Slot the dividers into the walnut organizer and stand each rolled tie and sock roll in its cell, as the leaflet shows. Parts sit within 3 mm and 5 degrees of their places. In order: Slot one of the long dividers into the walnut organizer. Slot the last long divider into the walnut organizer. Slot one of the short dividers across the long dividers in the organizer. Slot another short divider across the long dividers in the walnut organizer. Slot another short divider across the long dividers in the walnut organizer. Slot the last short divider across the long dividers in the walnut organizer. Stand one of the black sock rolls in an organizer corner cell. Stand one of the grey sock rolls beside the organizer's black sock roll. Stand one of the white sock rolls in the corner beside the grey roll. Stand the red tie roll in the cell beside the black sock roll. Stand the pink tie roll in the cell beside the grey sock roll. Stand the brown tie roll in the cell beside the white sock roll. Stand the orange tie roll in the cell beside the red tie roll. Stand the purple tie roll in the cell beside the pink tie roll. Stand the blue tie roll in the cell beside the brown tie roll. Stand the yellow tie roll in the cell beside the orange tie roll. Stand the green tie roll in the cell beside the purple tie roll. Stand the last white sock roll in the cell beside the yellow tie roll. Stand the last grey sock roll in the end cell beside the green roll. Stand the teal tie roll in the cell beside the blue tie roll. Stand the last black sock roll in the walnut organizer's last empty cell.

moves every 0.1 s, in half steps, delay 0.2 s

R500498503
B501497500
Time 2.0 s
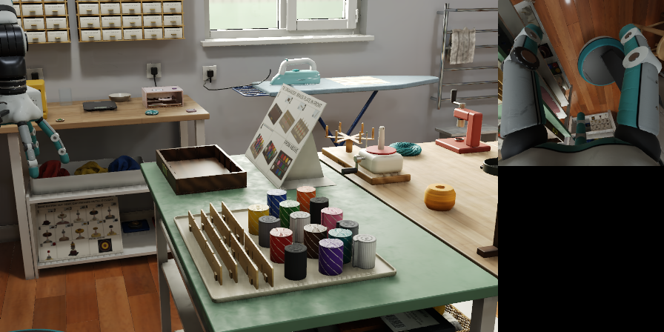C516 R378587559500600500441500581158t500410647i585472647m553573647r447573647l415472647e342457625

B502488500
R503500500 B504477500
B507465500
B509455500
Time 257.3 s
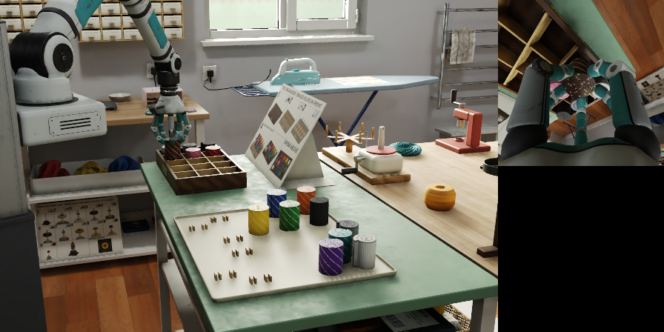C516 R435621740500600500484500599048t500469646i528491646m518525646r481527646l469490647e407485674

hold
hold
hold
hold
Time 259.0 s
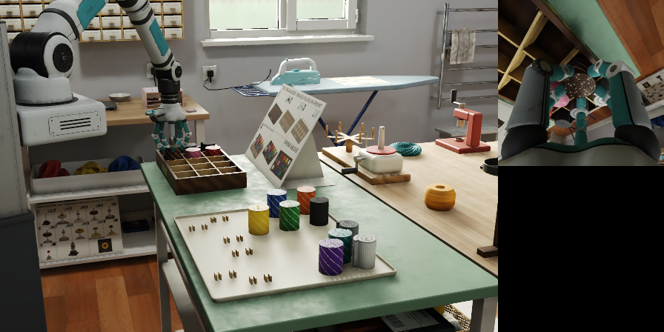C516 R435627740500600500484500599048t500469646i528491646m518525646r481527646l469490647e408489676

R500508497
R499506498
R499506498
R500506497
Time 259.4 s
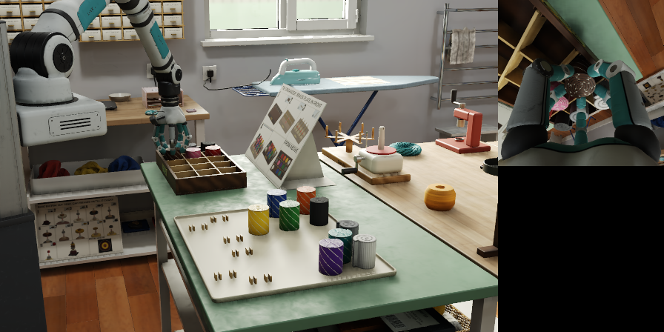C516 R435629740500600500484500599048t500469646i528491646m518525646r481527646l469490647e409490677

R500504497t499510496i488503495r508485493
R500502497
R499504498
R499498498
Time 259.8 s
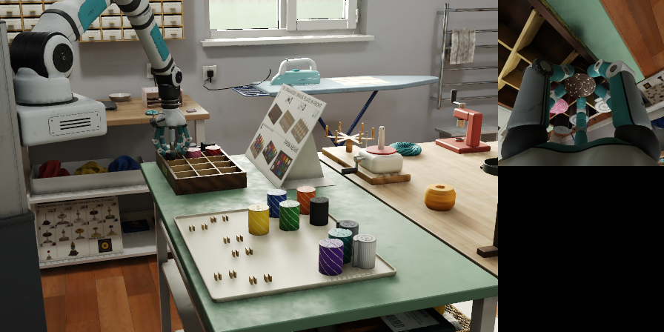C516 R436631740500600500484500599048t500469646i528491646m518525646r481527646l469490647e409491677

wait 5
Rt499507497i492503497m493492496r506489496l512506495
Rt500502499i497501499m497497499r502496499l504502499
Rt500499500i500499500m500501500r499500500l499500500
Ri501500500
Rt500499500i501500500m500501500r500500499
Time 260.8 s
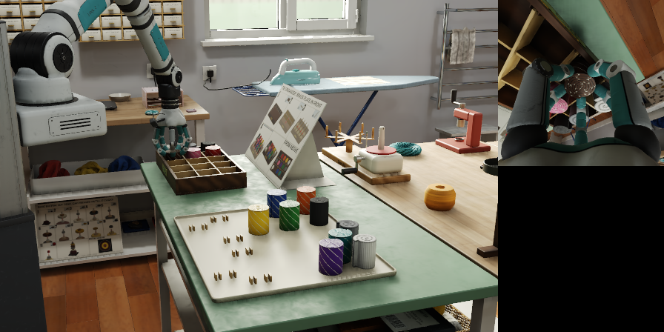C516 R435631740500600500484500599050t500468646i529490646m519526647r480528647l468489647e409492677

Ri501500500m501501500r500501500l499500500
Rt500497500i503499500m502502500r499502500l497499500
Rr498502500
hold
Ri502499500m501501500r499500500
Rt500499500i502499500r500499500
Rl500501499
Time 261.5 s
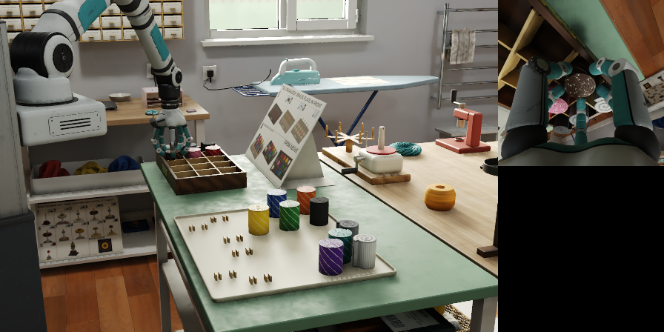C516 R435631740500600500484500599057t500464646i533489647m521529647r478530647l465488647e409492677

Ri501500500
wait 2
R500480497
R503462493
R514448482500502500500
R527446466500504500500t500498500i502499500m501502500r499502500l499499500
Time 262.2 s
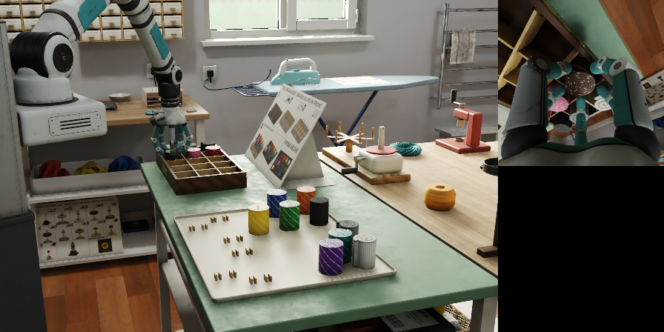C516 R436628740500600500484500599057t500464646i534489647m521529647r478530647l465489646e409491677

R547456449500508500500t500497500i503499500l498499500
R564472432500514500500m501502500r499502500
R574484422498516501500
R576490421498516501500
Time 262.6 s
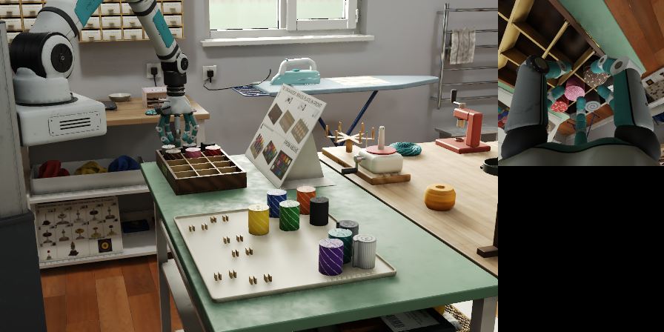C516 R443619732500600500489500599061t500462646i536488647m522531647r478531647l464488646e410483670

R576494421500516500500
R574496422499516498500
R574496422499516498500
R573496423499514498500
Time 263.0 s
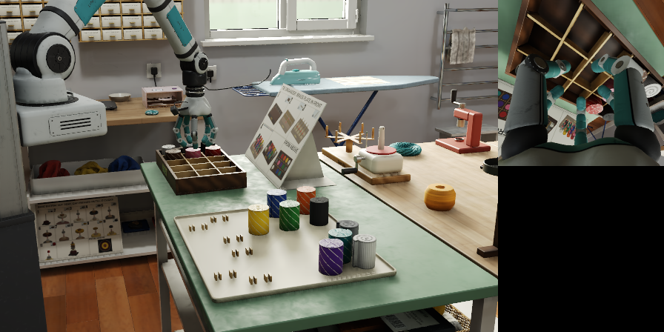C516 R460617716499600500501500600062t500461646i537488647m523531647r477532647l463488646e418479661

R574496422500514500500
R574498422500516500500
R573498420499516498500
R573498420499516498500
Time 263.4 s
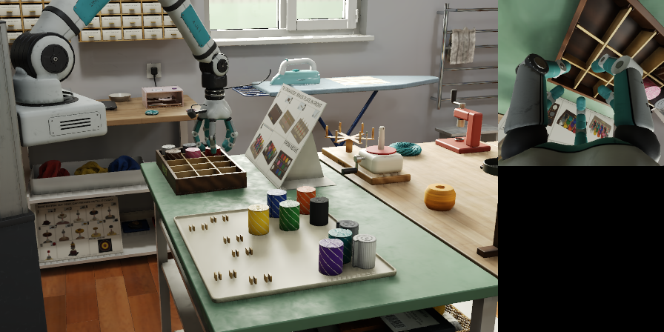C516 R477617699499600500512500599062t500461646i537488647m523531647r477532647l463488646e426478653

R574498422500516500500
R574500422500516500500
R574498422499516498500
R573498420499516498500
